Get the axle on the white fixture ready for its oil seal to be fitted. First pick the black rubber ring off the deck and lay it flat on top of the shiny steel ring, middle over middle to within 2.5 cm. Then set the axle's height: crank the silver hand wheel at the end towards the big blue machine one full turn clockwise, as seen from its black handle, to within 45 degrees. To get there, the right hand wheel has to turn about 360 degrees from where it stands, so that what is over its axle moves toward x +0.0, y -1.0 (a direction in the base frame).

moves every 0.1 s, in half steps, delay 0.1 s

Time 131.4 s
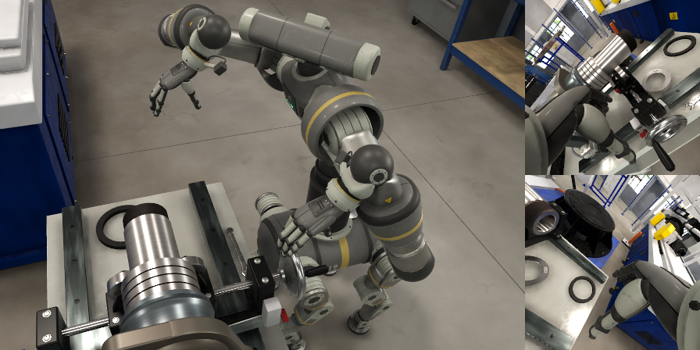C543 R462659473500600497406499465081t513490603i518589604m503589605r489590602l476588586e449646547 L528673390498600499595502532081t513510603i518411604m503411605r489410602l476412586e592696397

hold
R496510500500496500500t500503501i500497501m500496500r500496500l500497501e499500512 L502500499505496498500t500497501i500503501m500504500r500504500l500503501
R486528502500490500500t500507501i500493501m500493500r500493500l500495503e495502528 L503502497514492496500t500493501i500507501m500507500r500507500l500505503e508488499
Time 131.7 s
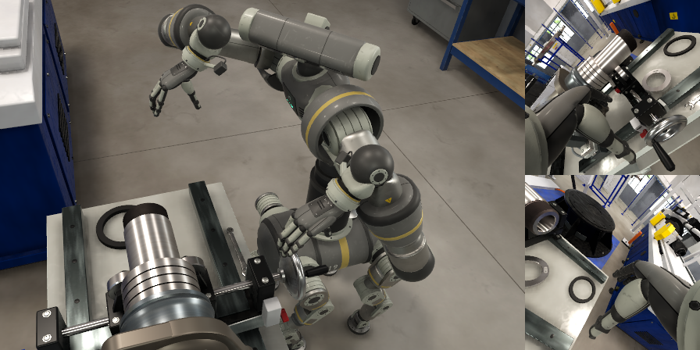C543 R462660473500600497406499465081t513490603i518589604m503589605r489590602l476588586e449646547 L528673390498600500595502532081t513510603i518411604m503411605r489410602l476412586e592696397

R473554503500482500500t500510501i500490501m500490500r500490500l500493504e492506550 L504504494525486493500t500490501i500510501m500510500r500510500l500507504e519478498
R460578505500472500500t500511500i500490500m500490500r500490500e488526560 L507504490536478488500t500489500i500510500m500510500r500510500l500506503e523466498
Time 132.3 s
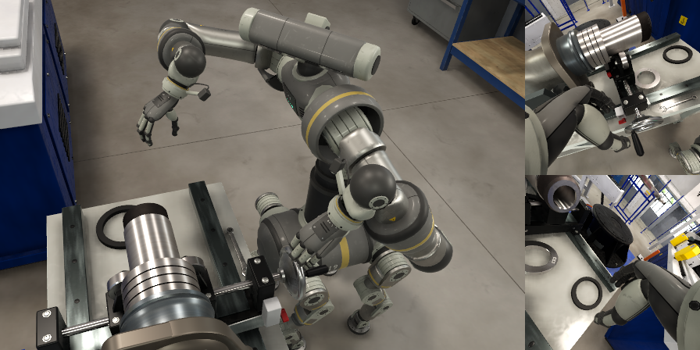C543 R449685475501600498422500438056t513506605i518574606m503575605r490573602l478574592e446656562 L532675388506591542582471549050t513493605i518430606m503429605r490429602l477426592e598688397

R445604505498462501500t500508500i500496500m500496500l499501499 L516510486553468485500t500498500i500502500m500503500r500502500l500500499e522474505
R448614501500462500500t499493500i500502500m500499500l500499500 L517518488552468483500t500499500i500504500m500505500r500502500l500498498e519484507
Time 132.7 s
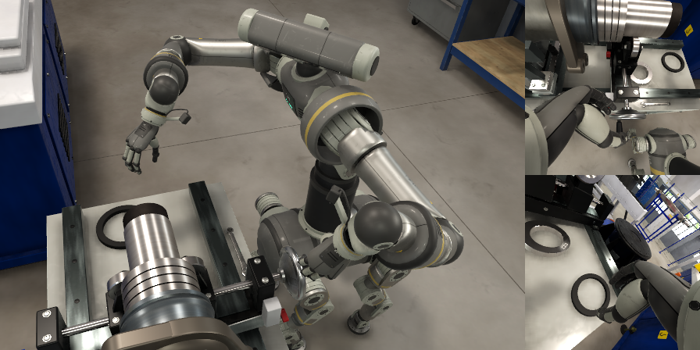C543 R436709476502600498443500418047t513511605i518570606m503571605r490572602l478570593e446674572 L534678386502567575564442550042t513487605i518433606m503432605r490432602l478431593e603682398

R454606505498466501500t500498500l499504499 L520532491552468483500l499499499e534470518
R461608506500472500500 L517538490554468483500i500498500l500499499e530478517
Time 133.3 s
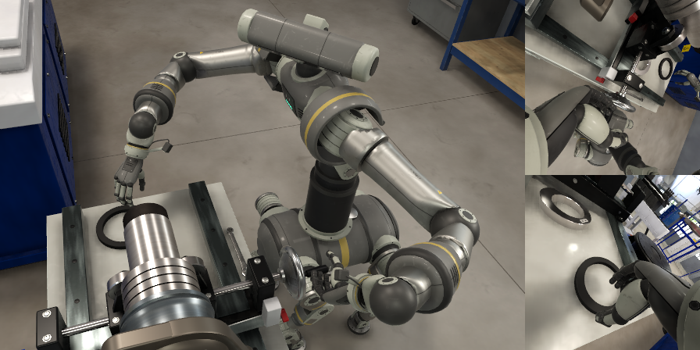C543 R426738478503600498466499406052t512507605i518571606m503571605r490572602l478570593e449689575 L540690384478514597535409521042t513488605i518433605m503433605r490433602l477431592e611678403

Rl499505498 L515566493552468483500
R500500500 L519570494552468483500
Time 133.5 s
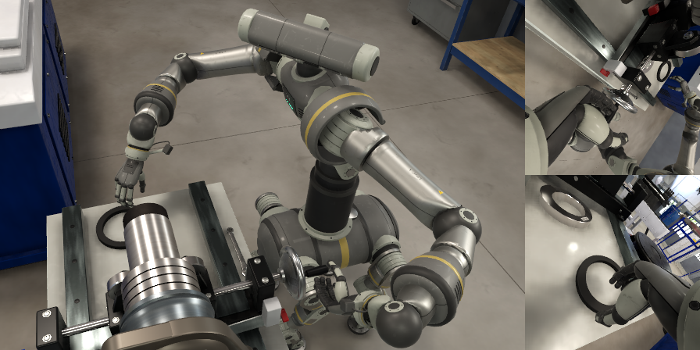C543 R426739478503600498466499406052t512507605i518571606m503571605r490572602l478568593e450690575 L541696383467497594527404506042t513488605i518433605m503433605r490433602l477431592e613679405

L521568497552470483500
L520568500552468483500
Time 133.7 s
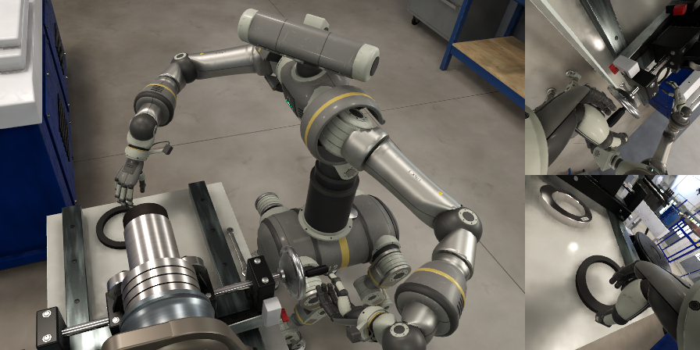C543 R426739478503600498466499406052t512507605i518571606m503571605r490572602l478570593e450690575 L544703382455481587522403490042t513488605i518433605m503433605r490433602l477431592e615681407

Rl500499500 L515562504550470484500e514532522
Rl499503499 L511552510548472485500e515542528
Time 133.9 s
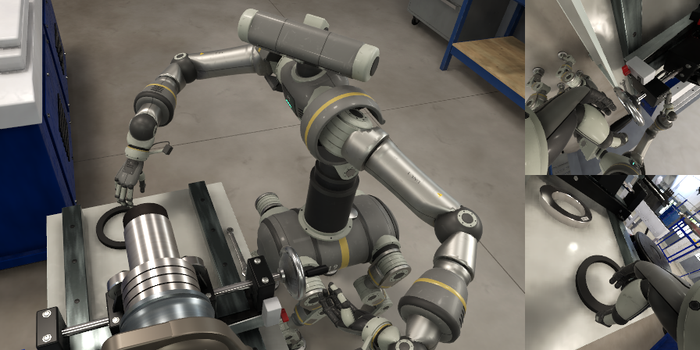C543 R426739478503600498466499406052t512507605i518571606m503571605r490572602l478571593e450690575 L545711382443468576517405473042t513488605i518433605m503433605r490433602l477431592e616682408

R502500499500498500500 L505530520536478488500
L493506529518488492500e523516531
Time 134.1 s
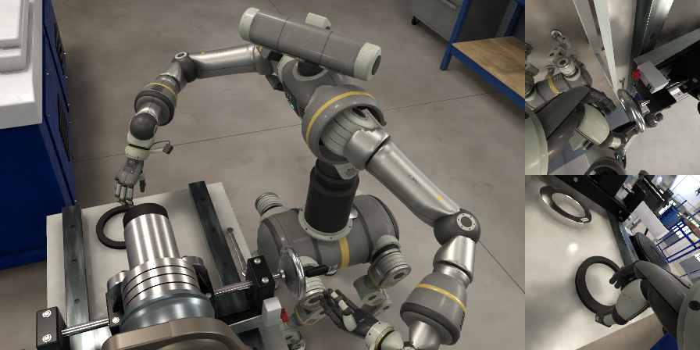C543 R426739478503600498466499406052t512507605i518571606m503571605r490572602l478569593e450689575 L546715384434459563516410458042t513488605i518433605m503433605r490433602l477431592e618687411

L492488526505496498500
L499492513
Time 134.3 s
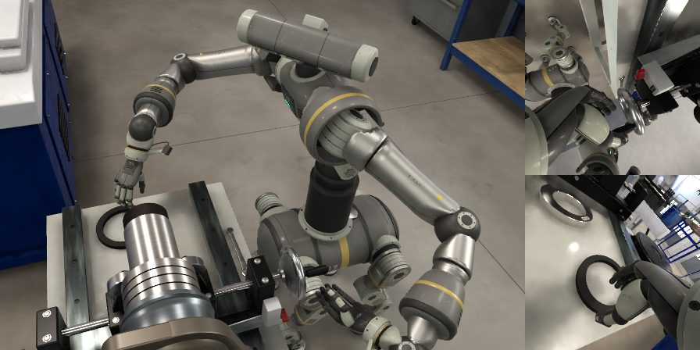C543 R426739478503600498466499406052t512507605i518571606m503571605r490572602l477570593e450690575 L545715387432457559515412455042t513488605i518433605m503433605r490433602l477431592e620689415

Rl500499500
Rl500503499
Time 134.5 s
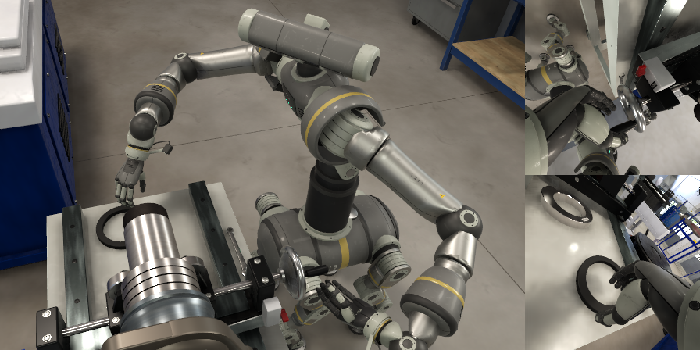C543 R426739478503600498466499406052t512507605i518571606m503571605r490572602l477570593e450690575 L545714388431457559516412455042t513488605i518433605m503433605r490433602l477431592e621689416

Ri500501500l499505499 L500500500
R503510501t500503500i500497500m500496500r500496500l499504498e504498498
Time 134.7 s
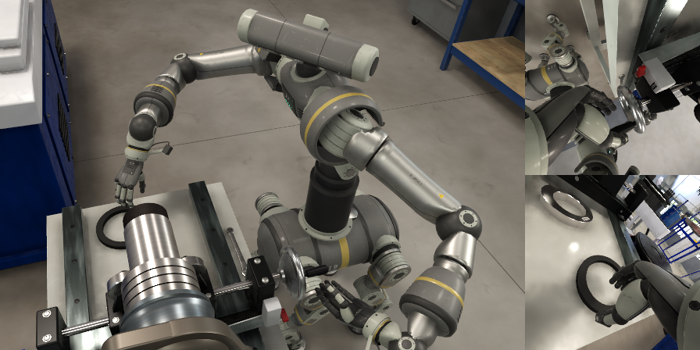C543 R426739478503600498466499406052t512507605i518571606m503571605r490572602l478569593e450690575 L545714388431457559516412455042t513488605i518433605m503433605r490433602l477431592e621689416

R503528503t500505500i500496500m500495500r500495500l499500499
R504544505m500495500r500495500
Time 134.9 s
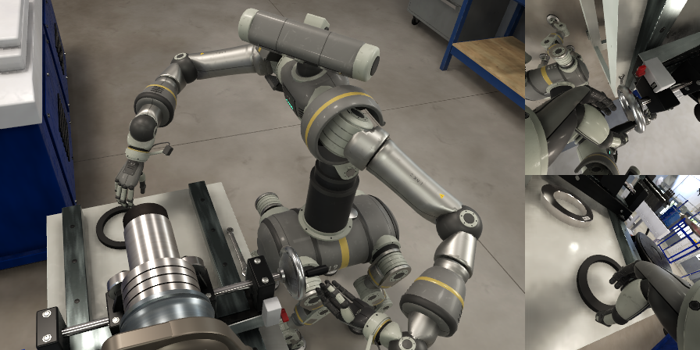C543 R426741478503600498466499406049t512508605i518570606m503569605r490570602l477572592e450690575 L545714388432457559516412455042t513488605i518433605m503433605r490433602l477431592e622689416

R504554505t500504500i500496500m500495500r500495500l500496500
R503546501t500504500i500495500m500495500r500495500l500496500
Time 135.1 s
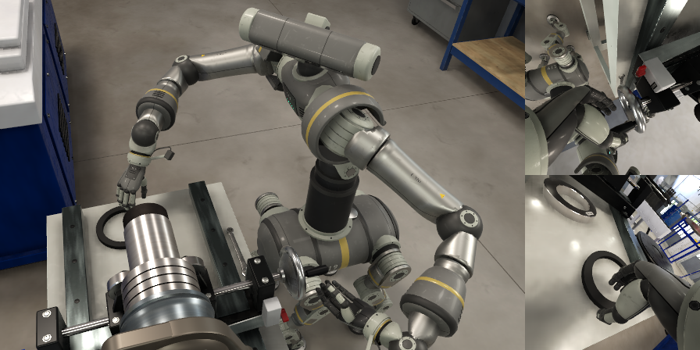C543 R427746479503600498466499406043t512511605i518568606m503566605r490567602l477570592e451692575 L545714388432457559516412455042t513488605i518433605m503433605r490433602l477431592e622689416

R502534499t500504500i500495500m500495500r500495500l500496500
R499518498t500504500i500494500m500495500r500495500l500496500
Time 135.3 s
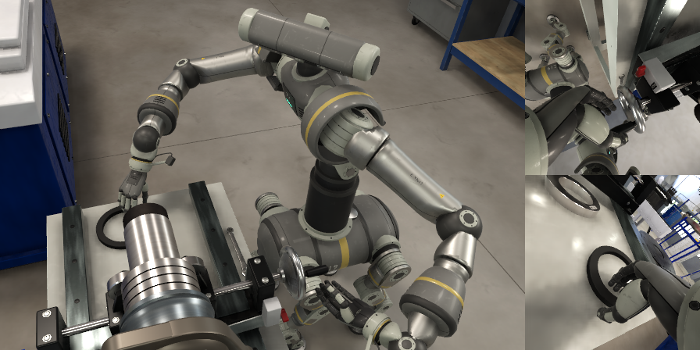C543 R427751479503600498466499406037t512514605i518565606m503563605r490564602l477567592e452694575 L545714388432457559516412455042t513488605i518433605m503433605r490433602l477431592e621689416

R500508500t500504500i500494500m500495500r500495500l500496500
Rt500504500i500494500m500495500r500495500l500496500
